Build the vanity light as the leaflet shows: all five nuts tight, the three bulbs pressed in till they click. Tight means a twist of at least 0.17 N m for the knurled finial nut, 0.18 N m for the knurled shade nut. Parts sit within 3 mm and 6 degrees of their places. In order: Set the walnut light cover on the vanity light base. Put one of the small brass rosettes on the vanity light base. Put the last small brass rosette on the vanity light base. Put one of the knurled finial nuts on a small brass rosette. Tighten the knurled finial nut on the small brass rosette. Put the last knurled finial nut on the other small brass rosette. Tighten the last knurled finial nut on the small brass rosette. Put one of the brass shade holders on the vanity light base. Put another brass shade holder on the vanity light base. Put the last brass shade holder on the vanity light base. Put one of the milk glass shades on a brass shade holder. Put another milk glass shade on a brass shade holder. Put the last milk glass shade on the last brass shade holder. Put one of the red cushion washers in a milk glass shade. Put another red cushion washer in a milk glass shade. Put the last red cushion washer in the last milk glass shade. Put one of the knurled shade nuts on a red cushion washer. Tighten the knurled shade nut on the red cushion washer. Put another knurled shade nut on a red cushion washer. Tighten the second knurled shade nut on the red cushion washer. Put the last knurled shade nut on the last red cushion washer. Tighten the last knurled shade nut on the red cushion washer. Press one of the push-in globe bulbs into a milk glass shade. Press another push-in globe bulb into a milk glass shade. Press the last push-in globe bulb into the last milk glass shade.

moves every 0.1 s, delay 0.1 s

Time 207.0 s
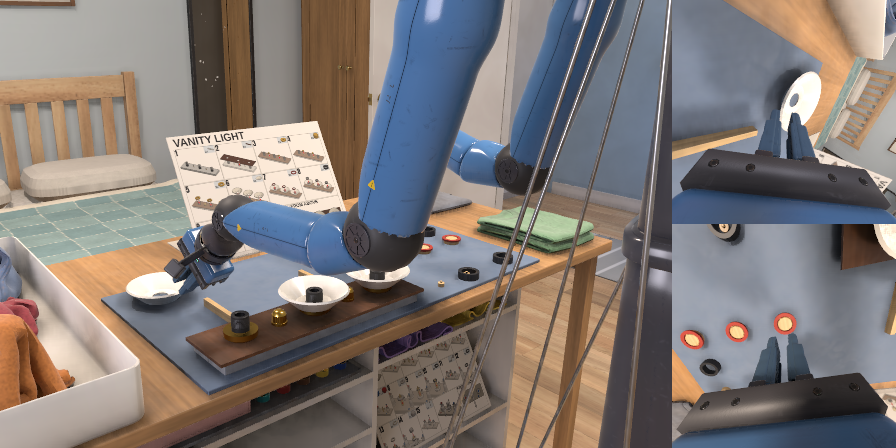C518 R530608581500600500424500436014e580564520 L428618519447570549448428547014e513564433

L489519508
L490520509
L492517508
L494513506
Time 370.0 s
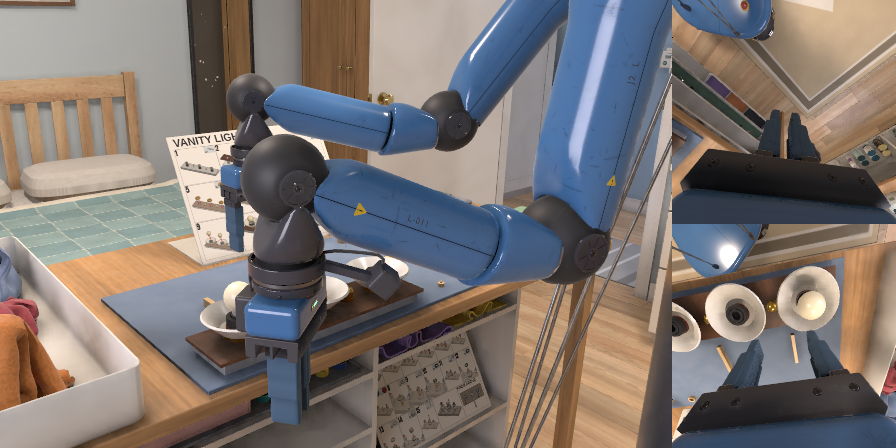C518 R466589494499600500424500435062e544542510 L487593384500600500476501403014e559559412

R523515555
R523514555
R523514555
R523515555
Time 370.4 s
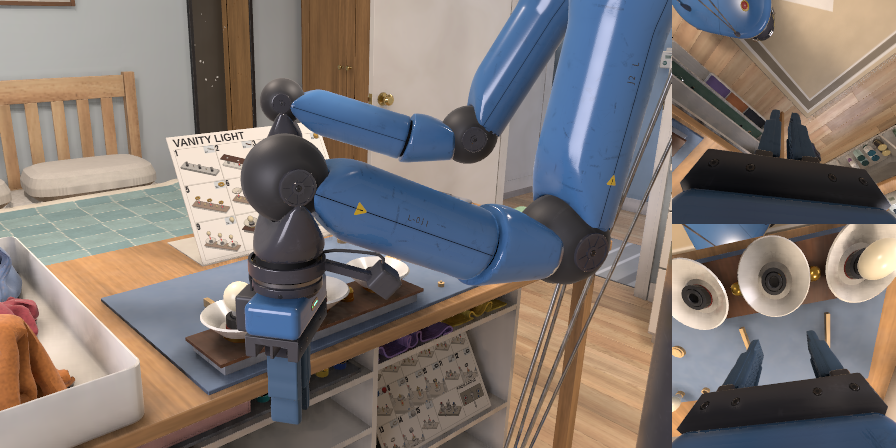C518 R477593522500600500424499435062e555550520 L487593384500600500476500403014e559559412

R522515555
R522514555
R523514555
R523515555
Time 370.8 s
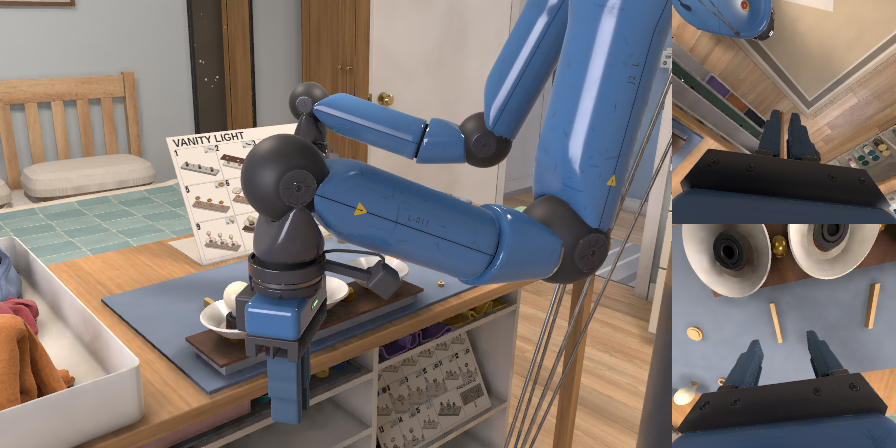C518 R487597546500600500424500435062e563553528 L487593384500600500476500403014e559559412

R522515555
R523514555
R523514555
R523514556
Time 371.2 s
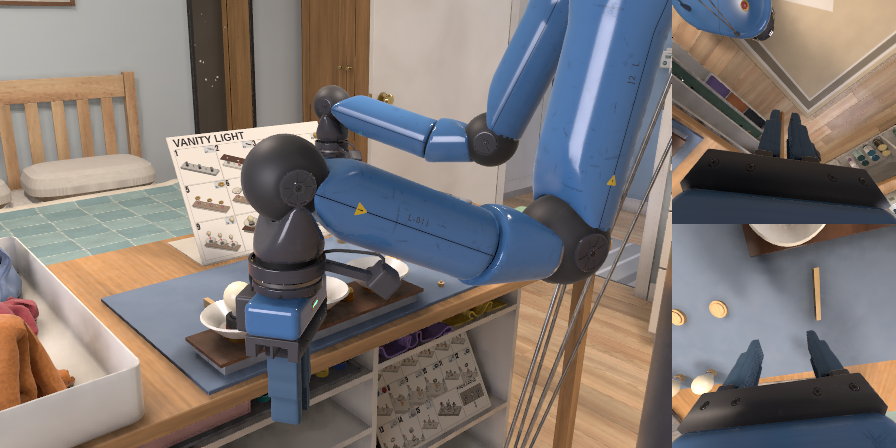C518 R498601571500600499424500435062e568554534 L487593384500600500476500403014e559559412

R523514555
R522514555
R522514555
R522514555
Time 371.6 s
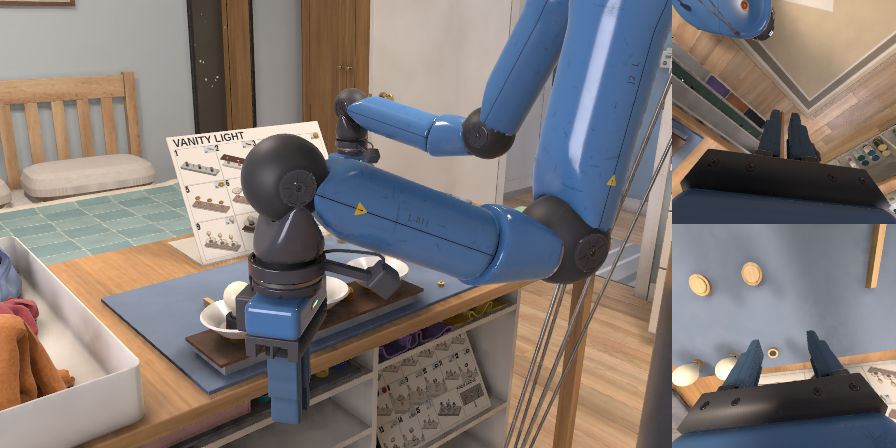C518 R508605596500600499424499435062e569552543 L488593384500600500476500403014e559559412

R522514555
R521514554
R518512547
R515510538
